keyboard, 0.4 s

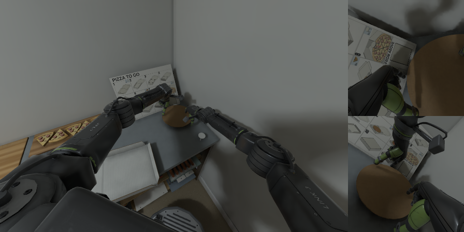R 98 581 547, -8 97 23, -32 -24 92, 58, tips 15 -3 125, 15 96 125, 6 44 74, -10 40 66, -22 39 60. L -68 585 628, -22 96 -15, -10 -17 -98, 57, tips 15 2 125, 15 -96 125, 6 -44 74, -10 -40 66, -21 -39 60. Base. Head 19 46. Camera 1446, 0 72 70, 100 0 0

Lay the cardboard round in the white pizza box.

R> a7 f1 w6 x1 L> d6 f1 s7
